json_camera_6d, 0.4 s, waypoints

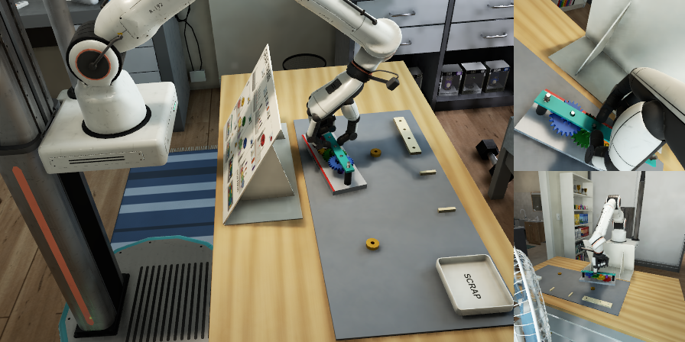R 199 -66 1293, 13 78 62, -97 22 -7, 6, tips 25 45 155, 26 82 157, 9 63 93, -14 60 83, -30 58 75. Base. Camera 842, -7 -78 -63
{"arm": {"position": [0.199, -0.066, 1.293], "rotation": [0.194, 0.589, -0.785, -0.972, 0.221, -0.074], "gripper": 0.006, "thumb": [0.025, 0.045, 0.155], "index": [0.026, 0.082, 0.157], "middle": [0.009, 0.063, 0.093], "ring": [-0.014, 0.060, 0.083], "little": [-0.030, 0.058, 0.075]}, "base": [0.000, 0.000, 0.000]}

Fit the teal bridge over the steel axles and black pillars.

{"arm": {"position": [0.199, -0.064, 1.293], "rotation": [0.194, 0.589, -0.784, -0.972, 0.222, -0.073], "gripper": 0.012, "thumb": [0.024, 0.042, 0.156], "index": [0.026, 0.085, 0.157], "middle": [0.009, 0.063, 0.093], "ring": [-0.015, 0.060, 0.083], "little": [-0.030, 0.058, 0.075]}, "base": [0.000, 0.000, 0.000]}
